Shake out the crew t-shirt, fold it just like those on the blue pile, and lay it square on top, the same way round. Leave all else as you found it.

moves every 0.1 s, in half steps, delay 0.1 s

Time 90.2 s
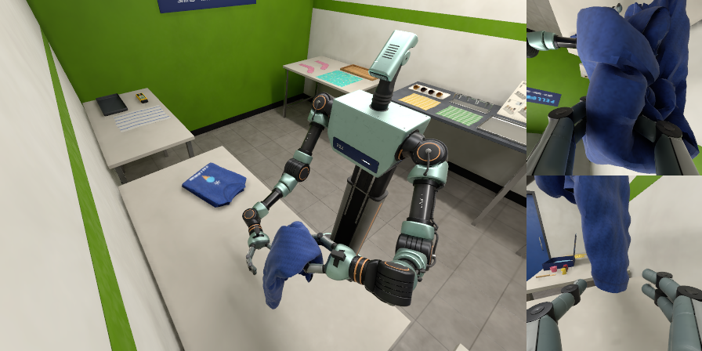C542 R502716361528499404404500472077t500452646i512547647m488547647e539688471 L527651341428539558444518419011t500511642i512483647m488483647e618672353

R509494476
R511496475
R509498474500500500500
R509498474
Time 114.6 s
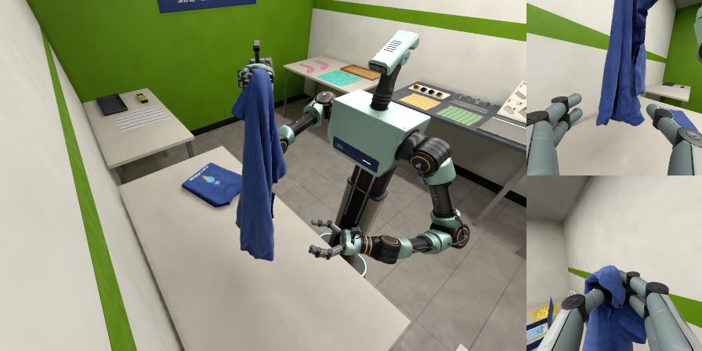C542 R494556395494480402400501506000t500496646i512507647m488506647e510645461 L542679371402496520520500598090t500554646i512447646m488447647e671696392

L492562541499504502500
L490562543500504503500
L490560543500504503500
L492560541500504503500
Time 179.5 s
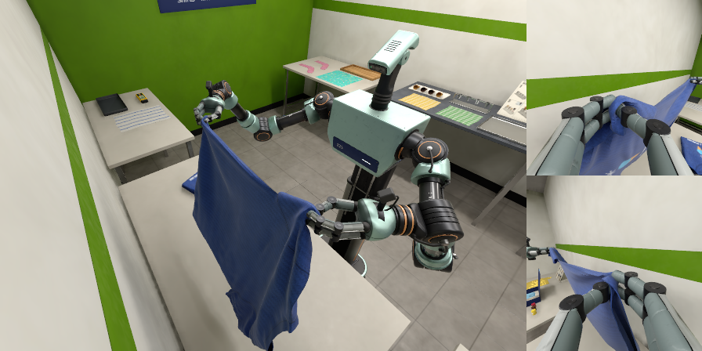C542 R451598429490500400400500510000t500495646i512505647m488504647e497660516 L527596327400500505505500600000t500507646i512494648m488494647e624661345

hold
hold
hold
hold
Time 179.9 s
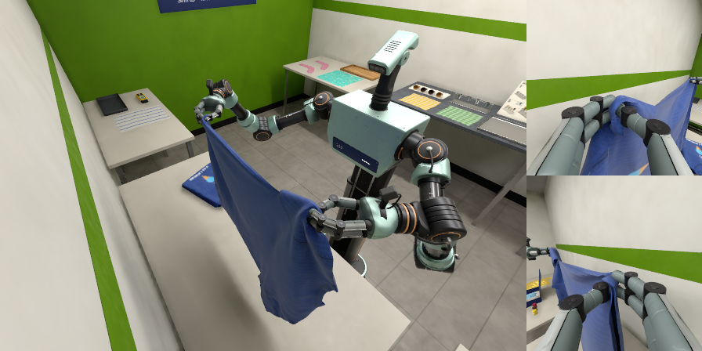C542 R451598428491500400400501509000t500495646i512505647m488504647e497660516 L526596326400500506506500600000t500507646i512494648m488494647e624661345

hold
hold
L502498501
hold
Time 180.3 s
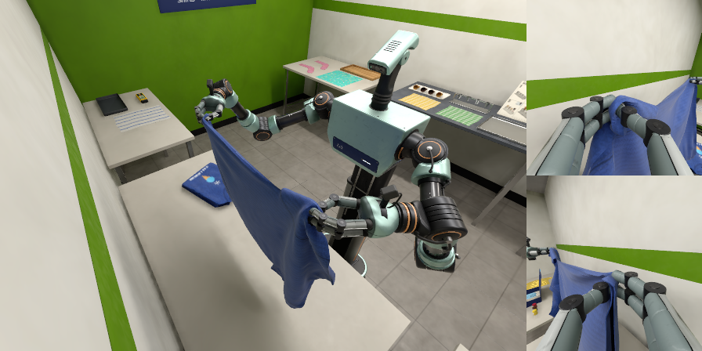C542 R451598428491500400400500509000t500495646i512505647m488504647e497660516 L527596327400500506506500600000t500507646i512494648m488494647e624661345

hold
hold
hold
hold
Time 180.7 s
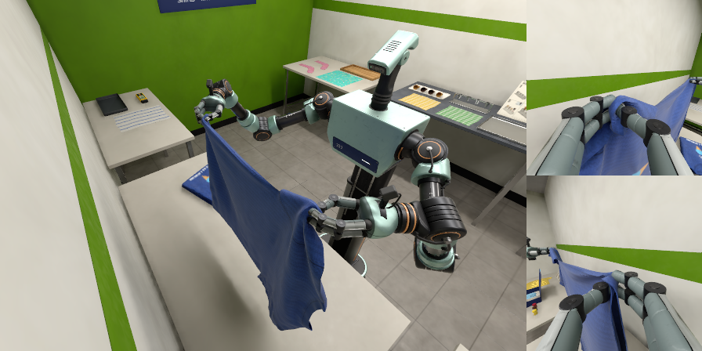C542 R451598428491500400400500509000t500495646i512505647m488504647e497660516 L526596327400500506506500600000t500507646i512494648m488494647e624661345

hold
hold
hold
hold
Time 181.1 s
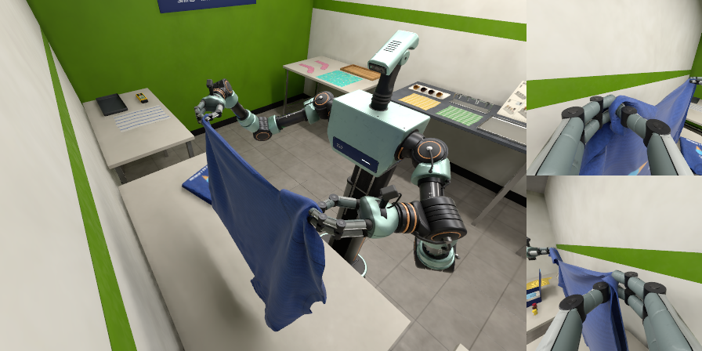C542 R451598428491500400400500509000t500495646i512505647m488504647e497660516 L526596327400500506506500600000t500507646i512494648m488494647e624661345

hold
hold
hold
hold
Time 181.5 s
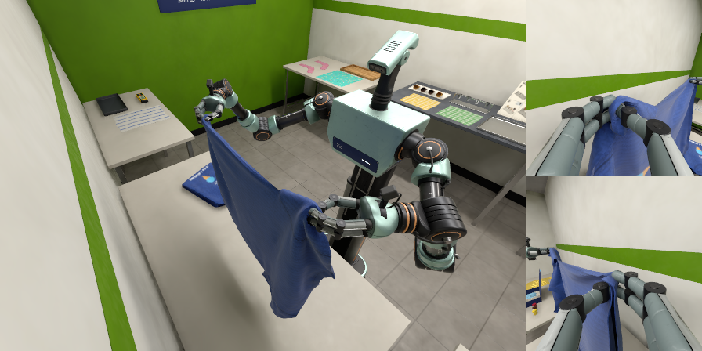C542 R451598428491500400400500509000t500495646i512505647m488504647e497660516 L526596327400500506506500600000t500507646i512494648m488494647e624661345

hold
hold
hold
hold
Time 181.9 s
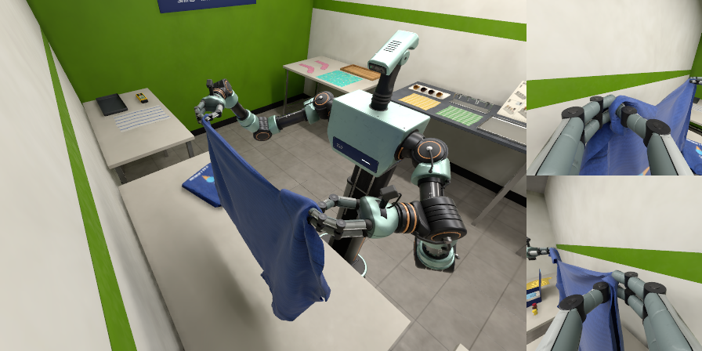C542 R451598428491500400400500509000t500495646i512505647m488504647e497660516 L526596327400500506506500600000t500507646i512494648m488494647e624661345

hold
hold
hold
hold
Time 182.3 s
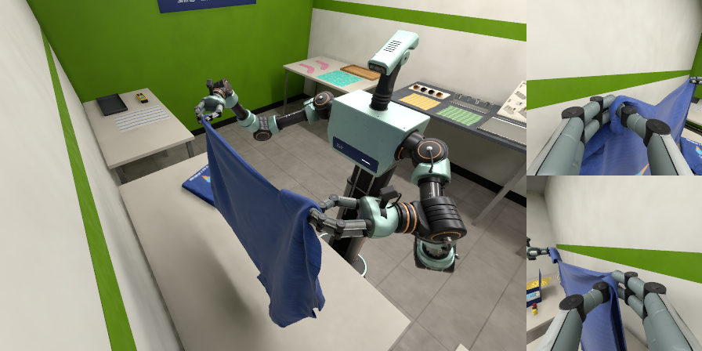C542 R451598428491500400400500509000t500495646i512505647m488504647e497660516 L526596327400500506506500600000t500507646i512494648m488494647e624661345

hold
hold
hold
hold
